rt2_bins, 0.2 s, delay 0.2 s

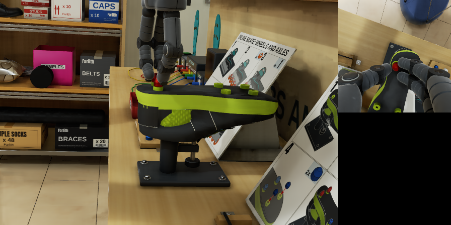R 568 -166 222, -1 0 -100, -27 96 0, 11, tips 0 -17 177, 15 15 178, -15 16 178. Base. Camera 473 -968 359, 14 96 -26, 99 -13 7

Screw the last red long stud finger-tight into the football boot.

0 129 129 128 128 128 203 238 128 128 128 128 128 128 128 128 128 128 128 128
